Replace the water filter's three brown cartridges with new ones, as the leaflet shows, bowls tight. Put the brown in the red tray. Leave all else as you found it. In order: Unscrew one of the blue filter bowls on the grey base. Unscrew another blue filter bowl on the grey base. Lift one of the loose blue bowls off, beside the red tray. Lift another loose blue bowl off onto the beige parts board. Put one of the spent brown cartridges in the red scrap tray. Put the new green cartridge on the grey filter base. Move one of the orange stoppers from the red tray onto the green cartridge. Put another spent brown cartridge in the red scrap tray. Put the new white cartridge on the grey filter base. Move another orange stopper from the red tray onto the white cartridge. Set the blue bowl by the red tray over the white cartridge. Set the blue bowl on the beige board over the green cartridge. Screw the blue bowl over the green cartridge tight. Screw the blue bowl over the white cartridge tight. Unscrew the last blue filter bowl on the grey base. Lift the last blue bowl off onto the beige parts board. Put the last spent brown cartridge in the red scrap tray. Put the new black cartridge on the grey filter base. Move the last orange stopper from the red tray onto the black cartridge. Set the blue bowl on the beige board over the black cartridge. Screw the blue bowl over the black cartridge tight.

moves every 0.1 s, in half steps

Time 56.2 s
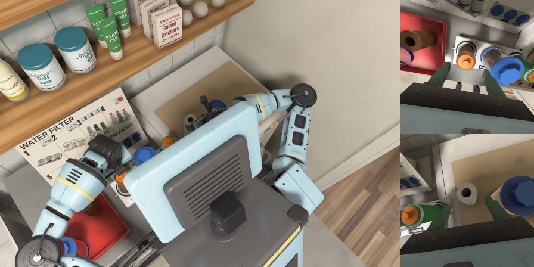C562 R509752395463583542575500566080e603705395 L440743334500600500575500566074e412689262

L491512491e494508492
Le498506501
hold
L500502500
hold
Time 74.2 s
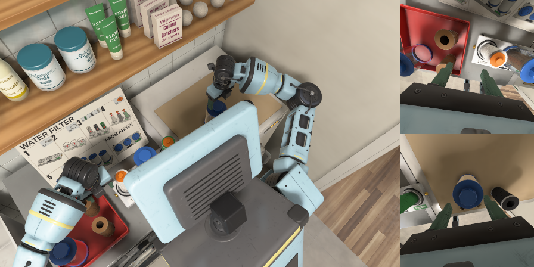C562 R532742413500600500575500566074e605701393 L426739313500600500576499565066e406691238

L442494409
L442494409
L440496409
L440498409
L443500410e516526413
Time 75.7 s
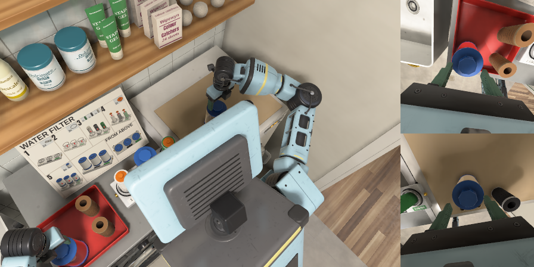C562 R532746413500600500575500566074e605702393 L398746269500600499575500566066e411706195

R503548501 L504548498
R503538501 L502538499
R502522499 L502522499
hold
R500500500
hold
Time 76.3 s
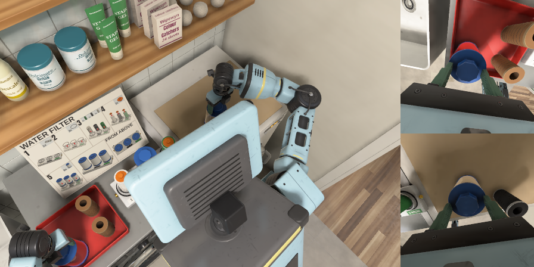C562 R533752413500600500575500566074e607705393 L399753269500600500575500566066e411708194

R500500500500500500460 L500500500500500500460
R500500500500500500460 L500500500500500500460
R500500500500500500460 L500500500500500500460
R500500500500500500460 L500500500500500500460
R500500500500500500490 L500500500500500500490
R500500500500500500490 L500500500500500500490
R500496500500500500490 L500494500500500500490
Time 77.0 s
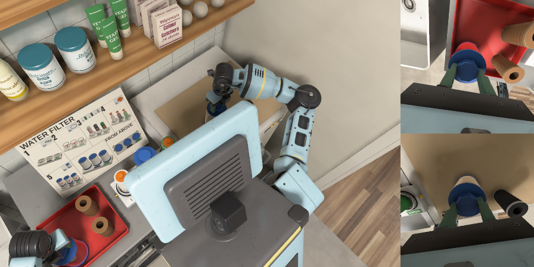C562 R533752413500600500575500566046e607705393 L399753269500600500575500566046e411708194

R500476500 L500472500
R497450499500496500500 L500444500
R481430485500486500500 L500416500500490500500
R463422467500476500500e463460503 L502398504500478500500
R448426455502472499500 L509394518501462502500e492456533
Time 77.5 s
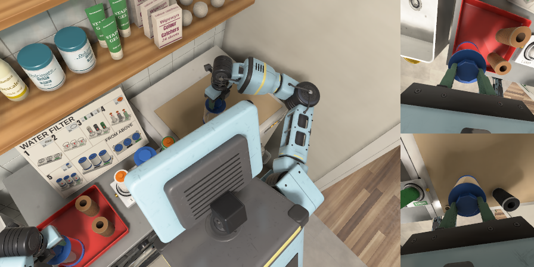C562 R529739410500600500568500573046e602700394 L399736270500600500570500572046e410704197

R439434448502472499500 L519400533501452502500e492444542
R434440446501474502500 L530412550500446500500
R440450450498476501500 L538432557500448500500
R461470468498484501500 L527460540500466500500
R487490489
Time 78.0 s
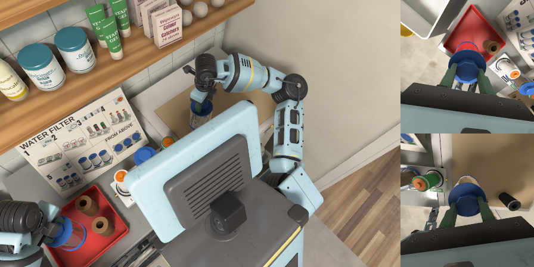C562 R514725398500600500551500586046e588691395 L406717280500600500535500594046e409691210

R501498497
hold
R500498500
hold
R486488489500496500500 L513492520500490500500
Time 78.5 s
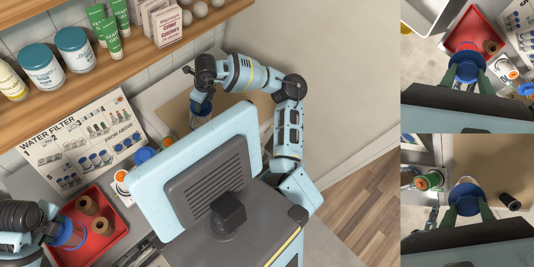C562 R514725398500600500551500586046e588691395 L406716281500600500533500594046e408691210

R458468467500484500500 L535478554500470500500
R439452451502476499500 L550470580500456500500
R431448445502474499500 L555472589501454502500e507450580
R432448443500474500500 L555478589501456502500e514450580
R431450441499474503500 L557480590500456500500e519454585
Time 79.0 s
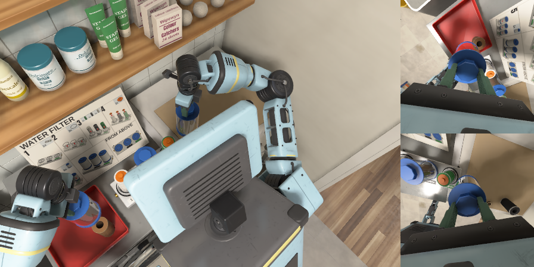C562 R499714385501600500533500595046e571684392 L418710301500600499498501600046e410680228

R430456439501472502500 L559480589502454499500e524456586
R430464439500470500500 L559482589502454499500
R440484450500472500500 L557486588500454500500
R460506466500476500500 L557490590500452500500
R480516483500484500500 L552502579501452502500
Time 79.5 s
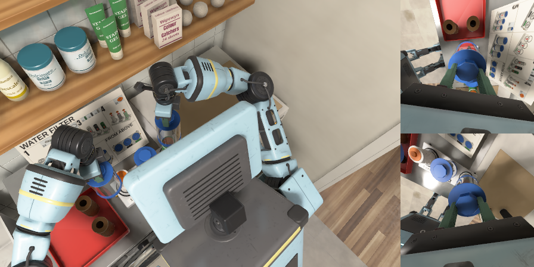C562 R482708371501600500508500600046e553679385 L434706325501600499456501590046e418670252

R493510495 L540516560501456502500e528486551
R498500496501498502500 L523520536503470501500e517492529
L508510512502486499500e507496510
R502498499500500500500
R500498500
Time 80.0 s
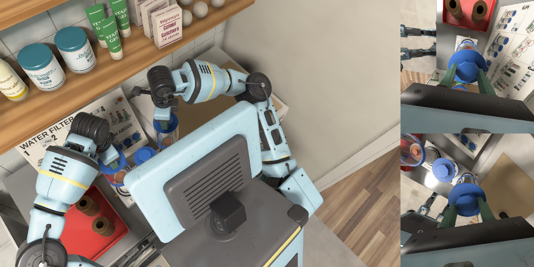C562 R481709371500600500504500600046e553680386 L440710333500600500436500577046e422669260

L500498500
hold
R502512499 L501512502
R504536498e509510509 L502534504
R504560498 L502558504
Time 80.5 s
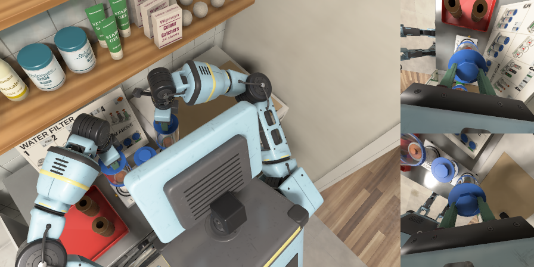C562 R482712370500600500504500600046e553681386 L440713334500600500436500577046e421670260

R504574500 L501574502
R503582501 L498584501
R500584500 L500582500
R500580500e505534513 L502576499e487528505
R502572499e505530511 L502570499e492520506
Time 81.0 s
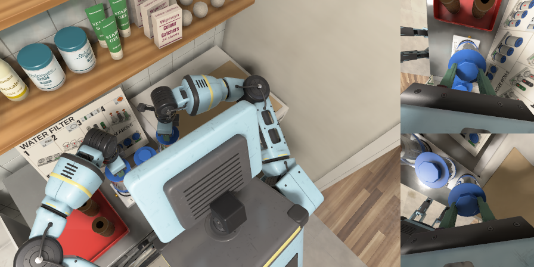C562 R482734371500600500504500600046e555691391 L440734334500600500436500577046e416678261

R502556499e502526508 L500556500e490522503
R500540500e501520506 L499538498e492518502
R500524500500526500500e501508502 L499522498500526500500e495514503
R500508500500570500500e502494499 L502508499500570500500e495514503
R499502498500600500500e501488497 L500504500500600500500e493520504
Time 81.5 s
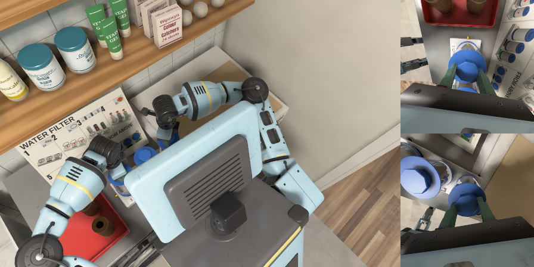C562 R482744371500600500528500596046e556695392 L440744334500600500456500590046e414683261

R499502498500610500500 L499502503500610500500
R499502498500612500500 L499500503500612500500
R499502498500612500500e503482496 L499500503500612500500e495518503
R499502498500612500500 L499500503500612500500
R499502498500612500500 L499500503500614500500e495518503
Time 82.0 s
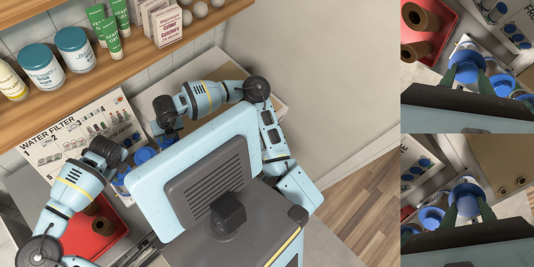C562 R482744371500600500597500525046e556691391 L440744334500600500555500584046e412689262

R501502497500612500500 L500500504500614500500
R502502499500612500500e502480495 L500500504500612500500e498516505
R502502499500612500500 L500500504500612500500
R501502497500612500500 L500500504500612500500e497514504
R501502497500612500500 L499500503500612500500
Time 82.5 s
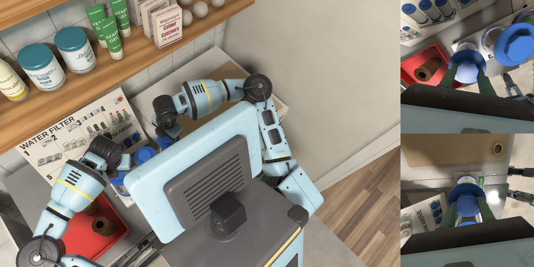C562 R482744371500600500571500429046e557687390 L440744334500600500600500495046e411693263

R501502497500612500500e500476491 L500500504500614500500e501510502
R501502497500612500500 L500500504500614500500
R501502497500612500500 L502500504499612498500
R501502497500612500500e499478489 L502500504499612498500e496512505
R501502497500612500500 L502500504499612498500
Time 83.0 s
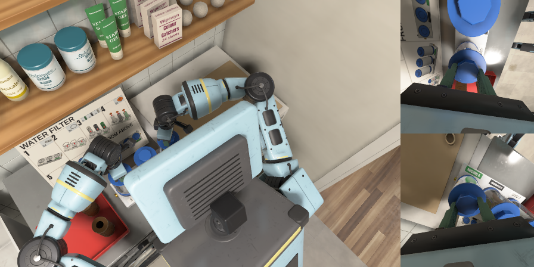C562 R482744371500600500474500403046e557681388 L440744334500600500546500411046e410697263

R501502497500612500500 L502500504499612498500
R501502497500612500500e499472485 L502500504500614500500e500510504
R501502497500612500500 L502500504500614500500
R501502497500612500500 L502498504500612500500
R501502497500612500500 L501498502500612500500e500510504
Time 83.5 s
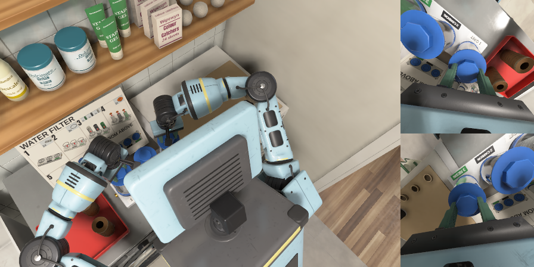C562 R482744371500600500403500474046e557674384 L440744334500600500446500416046e410701264

R501500497500612500500 L501498502500614500500
R501500497500586500500 L501498502500588500500
R501500497500542500500 L501498502500542500500
R501500497500512500500
L501498502500502500500
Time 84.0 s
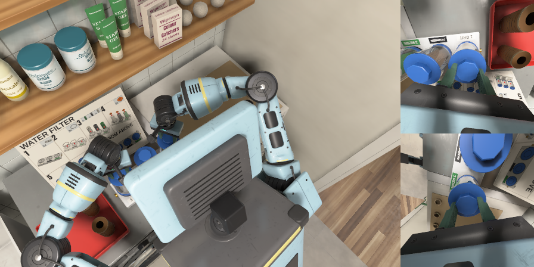C562 R482744371500600500406500534046e556670381 L440744334500600500408500462046e410702264

hold
hold
R501502497500498500518 L501500502500500500518
hold
hold
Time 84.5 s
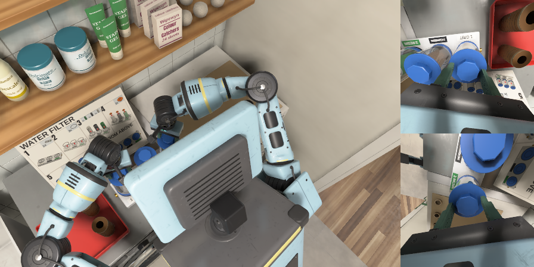C562 R482745370500600500406500533064e556670381 L440744334500600500407500462064e410703264

hold
R500500500500476500500e502514508 L500500500498476501500e504490498
R500500500500436500500 L500500500498434501500
R501500502500406500500 L500500500500404500500
R499498503500396500500 L499498498500396500500e500490496
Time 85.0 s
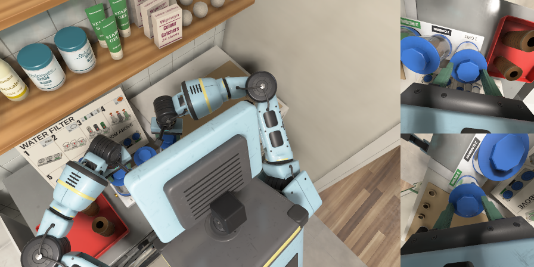C562 R482744370500600500400500493064e557675384 L440744334500600500431500428064e410701264

R499500503500396500500 L498500496500394500500
R498498501500394500500 L499500498500394500500e501482493
R500500500500394500500 L502502499500396500500
R500498500500396500500 L500498500500396500500
R501502502500396500500 L500502500500394500500
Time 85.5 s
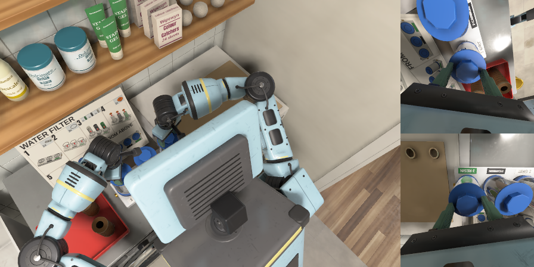C562 R482744371500600500450500413064e557681388 L440744334500600500521500402064e410698263

R498500501500394500500 L500500500500394500500e501486497
R500500500500394500500 L500500500500396500500
R502500499500396500500 L499498498500396500500
R500498500500396500500e500514504 L500498500500394500500e502484499
R500500500500394500500 L500500500500394500500
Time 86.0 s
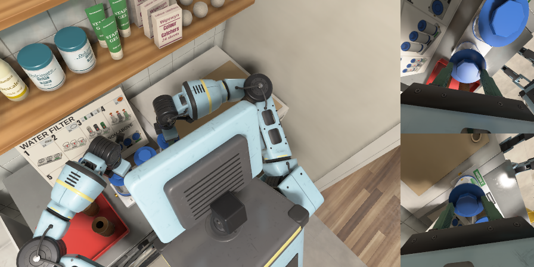C562 R482744371500600500544500410064e557687390 L440744334500600500593500463064e411695262

R500500500500394500500 L500500500500394500500e504484500
R500500500500396500500 L500500500500396500500
R500500500500396500500 L500500500500396500500e505480497
R500502500500394500500e497514504 L500502500500394500500
R500502500500394500500e500500500 L500498500500394500500
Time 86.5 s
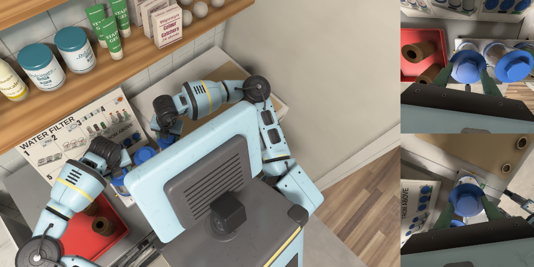C562 R482744371500600500599500487064e556692392 L440744334500600500582500557064e412690262

R500498500500394500500 L500498500500396500500
R500500500500396500500 L500500500502396499500
R500500500500396500500e496510502 L500502500500394500500
R500500500500394500500 L500500500500394500500
R500500500500394500500 L500500500500396500500e507480496
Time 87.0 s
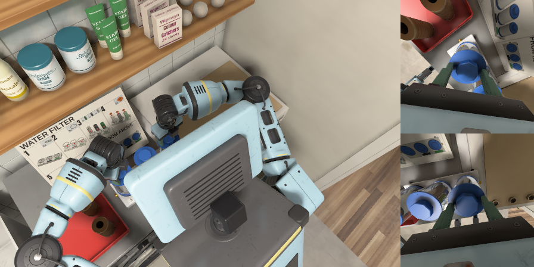C562 R482744371500600500565500576064e556693392 L440744334500600500498500600064e413686262

R500502500500418500500 L500500500500418500500
R500500500502460499500 L500500500500460500500
R500498500
R499500498500500500500 L500500500500500500500
L500500500
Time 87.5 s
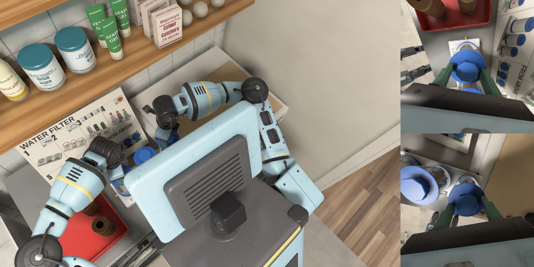C562 R482744371500600500533500594064e556695392 L440744334500600500462500592064e414684261

hold
hold
R500500500500500500460 L500500500500500500460
R500500500500500500460 L500500500500500500460
R500500500500500500460 L500500500500500500460
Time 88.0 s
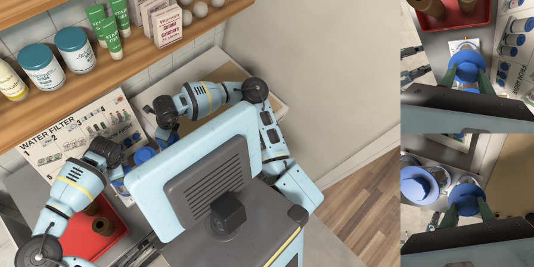C562 R482744371500600500533500594046e556696392 L440744334500600500462500592046e414684261

R501500502500500500490 L502500499500500500460
R501500502500508500490 L502500499500508500490
R501500502500544500490 L500500500500544500490
R501500502500584500500e503484496 L500500500500584500490
R501500502500604500500 L502500499500604500500
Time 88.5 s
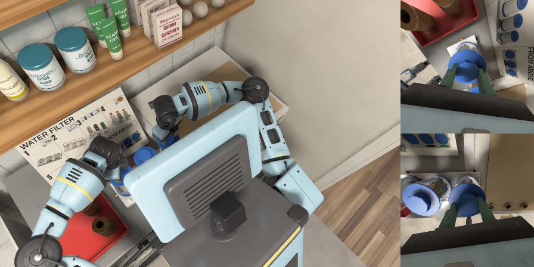C562 R482744371500600500568500573046e556694392 L440744334500600500503500600046e413686262

R501500502500608500500 L502500499500606500500e495516503
R501500502500608500500 L502500499500606500500
R501500502500608500500 L502500499500606500500e496512502
R501500502500608500500 L502500499500608500500
R501500502500608500500e502482495 L502500499500608500500
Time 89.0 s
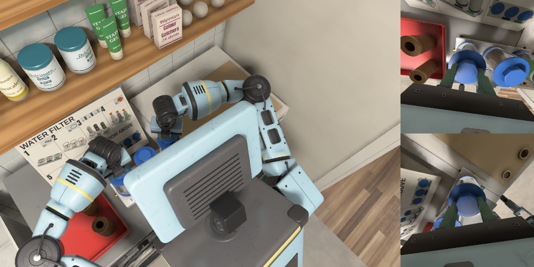C562 R482744371500600500599500483046e556691391 L440745334500600500585500552046e412690262

R501500502500608500500 L502500499500606500500
R501500502500610500500e503478492 L501500497500606500500e495512503
R501500502500610500500 L501500497500606500500
R501500502500608500500 L501500497500608500500
R501500502500608500500e503478492 L499500498500608500500e496510502
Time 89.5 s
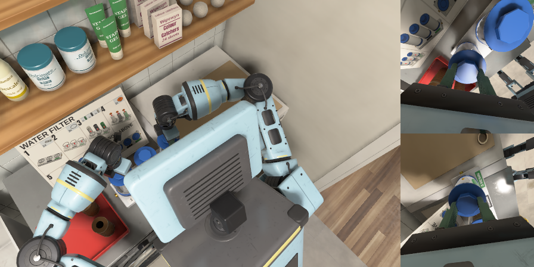C562 R482744371500600500539500408046e557686390 L440745334500600500590500457046e411695263

R501500502500608500500 L499500498500606500500
R501500502500608500500 L499500498500606500500
R501500502500608500500 L499500498500606500500e496510502
R501500502500608500500e501476488 L499500498500606500500
R501502502500610500500 L499500498500606500500
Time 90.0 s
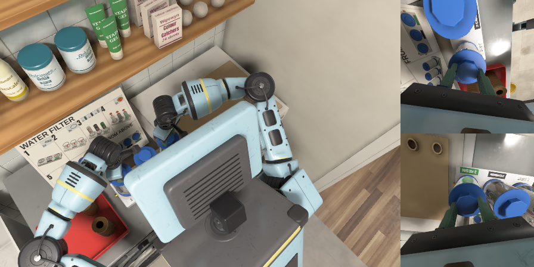C562 R482744371500600500444500417046e557680387 L440745334500600500513500401046e410698263

R501502502500610500500 L499500498500608500500
R501500502500608500500 L499500498500608500500e499510503
R501500502500608500500 L499500498500606500500
R501500502500608500500 L500500500500606500500
R501500502500608500500e497470481 L498500501500608500500e499508503
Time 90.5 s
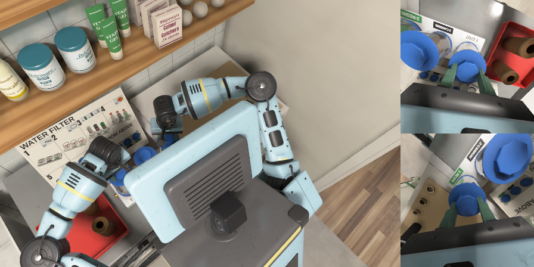C562 R482745371500600500400500502046e556674384 L440745334500600500424500435046e410701264

R501500502500602500500 L498500501500600500500
R501500502500564500500 L498500501500562500500
R501500502500524500500 L498500501500522500500
hold
hold
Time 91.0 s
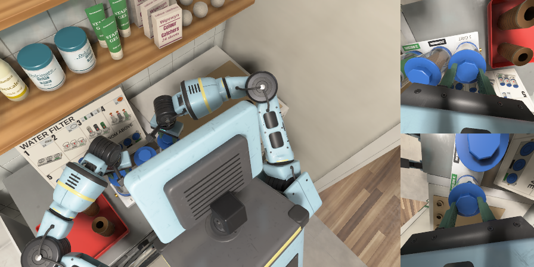C562 R482745371500600500408500539046e556670381 L440745334500600500405500468046e410702264

R501500502500500500518 L500500500500500500518
hold
hold
hold
R499500498500492500500 L500500500500492500500
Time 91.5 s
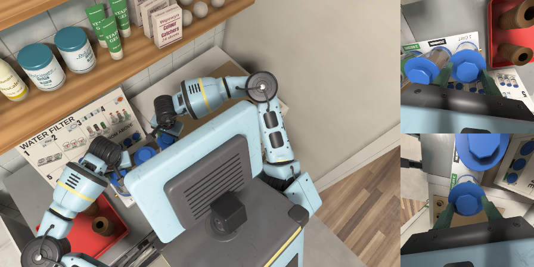C562 R482745371500600500408500539064e556670381 L440745334500600500405500468064e410702264

R500500500500456500500e503528519 L500500500500456500500
R500500500500418500500 L500500500500416500500
R501502502500400500500 L500500500500398500500e502486499
R500500500500396500500 L500500500500396500500
R500500500500394500500 L500498500500396500500
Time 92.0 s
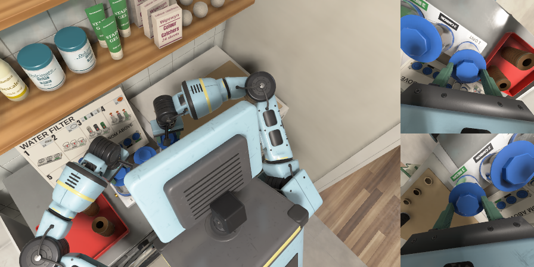C562 R482745371500600500408500461064e557678386 L440745334500600500457500410064e410700263

R498498501500394500500 L500500500500394500500e503488501
R500502500500396500500 L500502500500394500500
R500502500500396500500 L500500500500396500500
R500500500500394500500e499516507 L500500500500396500500e502486499
R500500500500394500500 L500500500500394500500
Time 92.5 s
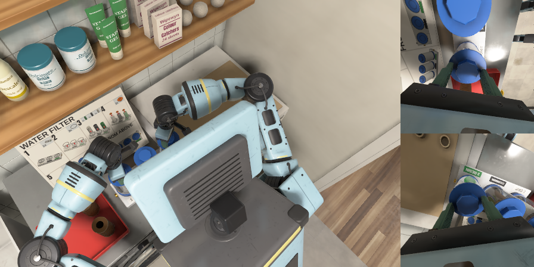C562 R482745371500600500471500404064e557684389 L440745334500600500543500409064e410698263

R499500498500394500500 L500500500500394500500
R500502500500396500500 L500500500500394500500e502488499
R500500500500396500500 L500498500500394500500
R500500500500394500500 L502500499500396500500e504484500
R502502499500394500500e500514504 L500502500499396498500
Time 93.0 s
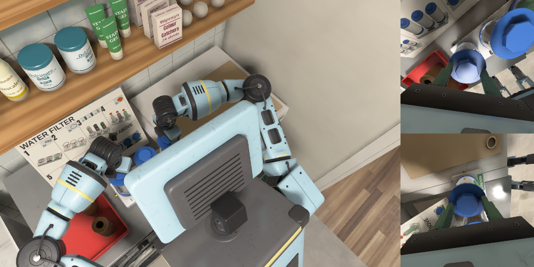C562 R482745371500600500571500430064e556689391 L440745334500600500600500495064e411694262

R500498500500396500500 L498498501500394500500
R500498500500396500500 L500498500500394500500e504480495
R500502500500394500500 L500500500500396500500
R500500500500394500500e500500500 L500500500500396500500
R500500500500394500500 L500500500500394500500
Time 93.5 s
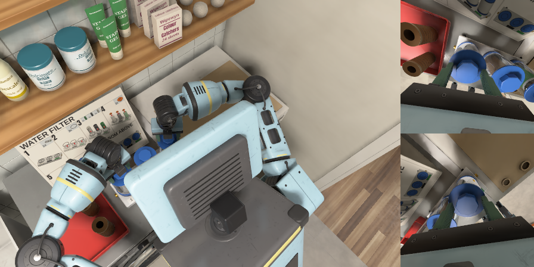C562 R482744371500600500598500520064e557692392 L440745334500600500560500580064e412690262

R500500500500394500500 L500500500500394500500
R500502500499396498500 L500500500500394500500e506482499
R498500501500396500500 L500500500500396500500
R500500500500402500500e498510501 L500500500500402500500
R500500500500438500500 L500500500500438500500
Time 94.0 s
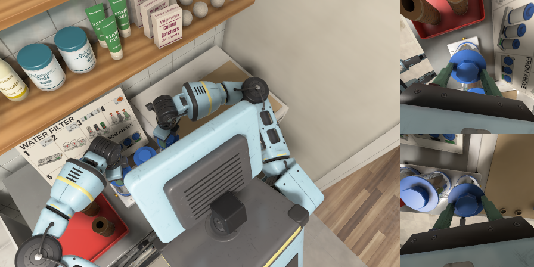C562 R482745371500600500543500590064e556695392 L440745334500600500471500596064e413686262

hold
hold
R500500500500500500500
L500500500500500500500
hold
R500500500500500500460 L500500500500500500460
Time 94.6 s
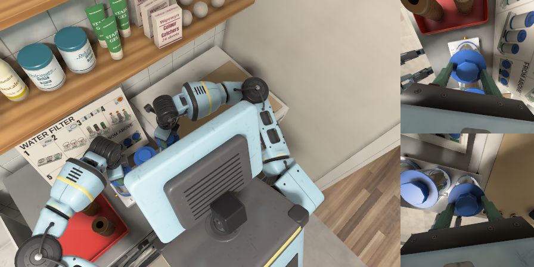C562 R482745371500600500539500592063e556696392 L440745334500600500468500595063e413685262

R500500500500500500460 L500500500500500500460
R500500500500500500460 L500500500500500500460
R501500502502500499490 L500500500500500500460
R501500502502508499490 L500500500500508500490
R501500502502544499490 L500500500500544500490
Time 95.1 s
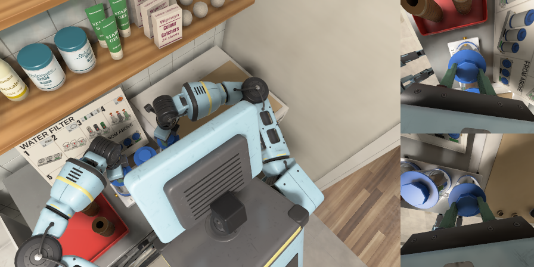C562 R482745371500600500545501589046e556696392 L440745334500600500474500597046e413686262

R500500500502584499500e500484496 L500500500500584500490e496512500
R500500500502604499500 L500500500500602500500
R500500500502606499500 L502502499500606500500e496512500
R501500502500606500500 L500502500500608500500
R501500502500608500500 L500502500500608500500
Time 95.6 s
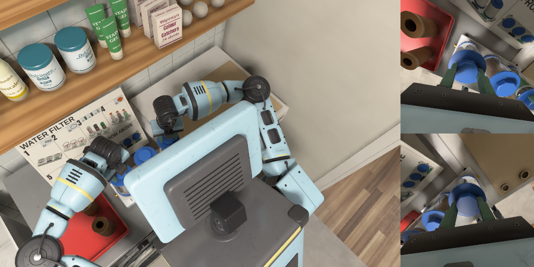C562 R482745371499600500599501515046e557692392 L440745334500600500564500577046e412689262

R501500502499608498500e499480494 L500500500500606500500e496516500
R501500502499606498500 L502500499500606500500
R501500502499606498500 L502500499500606500500
R501500502499608498500 L502500499500608500500e496514502
R501500502499608498500 L502500499499608498500
